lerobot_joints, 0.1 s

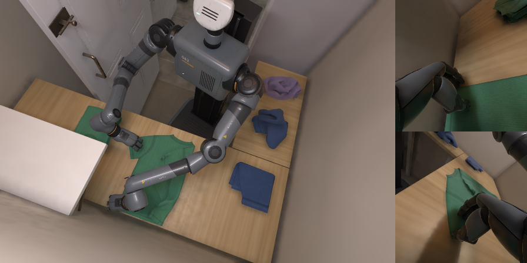R joints 21 34 -20 108 76 -92 -58, 486 -125 818, 0 3 -100, -17 98 3, 35, tips 17 21 123, 26 72 124, 6 72 124, -15 73 121. L joints 67 19 -58 47 76 -50 -18, 736 14 817, 0 1 -100, -63 77 1, 41, tips 17 -18 123, 26 -75 124, 6 -75 125, -15 -75 121. Torso joints 606. Base. Camera 607 248 1887, -32 -12 -94, -56 82 8
{"right_j1.pos": 21.2, "right_j2.pos": 33.9, "right_j3.pos": -20.2, "right_j4.pos": 107.9, "right_j5.pos": 76.5, "right_j6.pos": -92.2, "right_j7.pos": -57.6, "right_grip.pos": 36, "right_thumb_x.pos": 17.2, "right_thumb_y.pos": 20.9, "right_thumb_z.pos": 123.4, "right_index_x.pos": 25.8, "right_index_y.pos": 72.4, "right_index_z.pos": 124.4, "right_middle_x.pos": 5.6, "right_middle_y.pos": 72.5, "right_middle_z.pos": 124.4, "right_ring_x.pos": -14.9, "right_ring_y.pos": 72.9, "right_ring_z.pos": 121.0, "left_j1.pos": 66.9, "left_j2.pos": 19.3, "left_j3.pos": -57.6, "left_j4.pos": 47.4, "left_j5.pos": 76.5, "left_j6.pos": -49.7, "left_j7.pos": -18.4, "left_grip.pos": 42, "left_thumb_x.pos": 16.6, "left_thumb_y.pos": -18.0, "left_thumb_z.pos": 123.3, "left_index_x.pos": 26.1, "left_index_y.pos": -75.4, "left_index_z.pos": 124.3, "left_middle_x.pos": 5.6, "left_middle_y.pos": -74.8, "left_middle_z.pos": 124.6, "left_ring_x.pos": -15.1, "left_ring_y.pos": -74.9, "left_ring_z.pos": 120.8, "t1.pos": 606.0, "forward.pos": 0.0, "left.pos": 0.0, "turn_left.pos": 0.0}

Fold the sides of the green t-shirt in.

{"right_j1.pos": 21.1, "right_j2.pos": 33.6, "right_j3.pos": -20.3, "right_j4.pos": 107.5, "right_j5.pos": 76.6, "right_j6.pos": -92.0, "right_j7.pos": -57.8, "right_grip.pos": 21, "right_thumb_x.pos": 17.7, "right_thumb_y.pos": 33.4, "right_thumb_z.pos": 120.9, "right_index_x.pos": 25.3, "right_index_y.pos": 65.8, "right_index_z.pos": 123.4, "right_middle_x.pos": 5.6, "right_middle_y.pos": 68.5, "right_middle_z.pos": 123.4, "right_ring_x.pos": -14.4, "right_ring_y.pos": 67.6, "right_ring_z.pos": 121.1, "left_j1.pos": 66.5, "left_j2.pos": 19.7, "left_j3.pos": -57.6, "left_j4.pos": 47.9, "left_j5.pos": 76.4, "left_j6.pos": -49.6, "left_j7.pos": -18.5, "left_grip.pos": 30, "left_thumb_x.pos": 17.6, "left_thumb_y.pos": -29.5, "left_thumb_z.pos": 121.8, "left_index_x.pos": 25.7, "left_index_y.pos": -70.5, "left_index_z.pos": 123.8, "left_middle_x.pos": 5.6, "left_middle_y.pos": -71.8, "left_middle_z.pos": 123.5, "left_ring_x.pos": -15.1, "left_ring_y.pos": -70.0, "left_ring_z.pos": 120.8, "t1.pos": 605.7, "forward.pos": 0.0, "left.pos": 0.0, "turn_left.pos": 0.0}
